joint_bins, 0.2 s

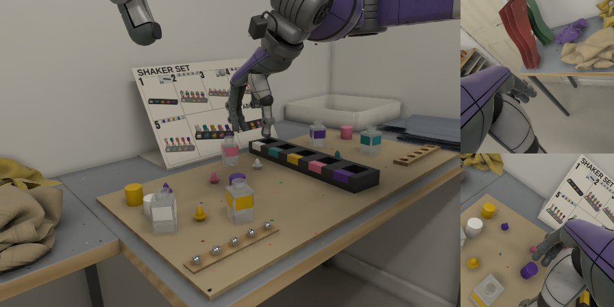R joints 112 34 -88 120 -127 106 -71, 484 -93 177, 0 0 -100, 88 -48 0, 57, tips 15 11 124, 24 83 126, 6 83 125, -10 40 66. L joints 104 76 -45 127 73 -103 60, 432 324 331, 0 0 -100, -95 -32 0, 96, tips 15 12 123, 21 -106 124, 4 -106 125, -13 -107 122. Torso joints 436. Base. Camera 247 464 318, 43 -85 -30, -90 -44 -5

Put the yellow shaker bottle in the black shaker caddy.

136 103 98 102 137 121 169 137 128 133 128 128 125 128 128 127 128 128 128 127 128 131 129 128 128 128 127 255 128 128 128 128 128 128 128 128 128 128 128 128 128 128 128 128
